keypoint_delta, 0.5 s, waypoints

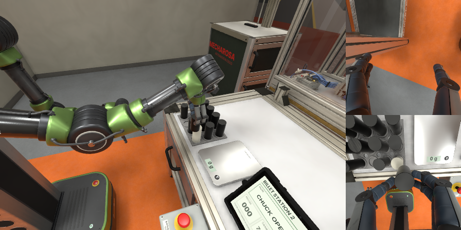R 86 407 479, 8 100 2, 30 0 -95, 32, tips 0 -24 145, 12 25 147, -12 25 146. L -253 732 685, 42 90 9, -87 43 -25, 126, tips 0 75 145, 12 -74 147, -12 -74 147. Camera 1328, -1 63 77, 100 2 0

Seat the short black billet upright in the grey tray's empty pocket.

R491501595525501473470501502t500511497i500491497m500491497 Li500500500m500500500
